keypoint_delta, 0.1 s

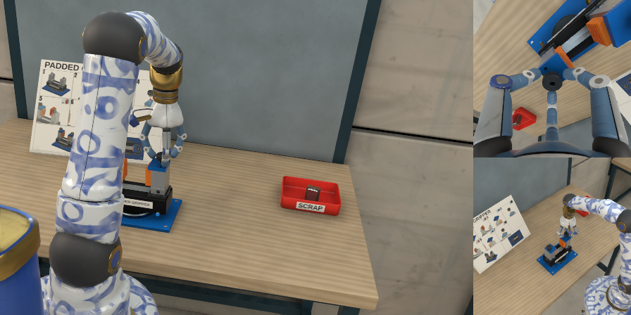R -130 528 1022, 0 100 1, -24 -1 97, 42, tips 0 -29 146, 24 14 146, -25 14 146. Camera 706, 5 45 89, 99 -10 0

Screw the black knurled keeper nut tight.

R499499500528500514473501483t500499500i500500500m500500500
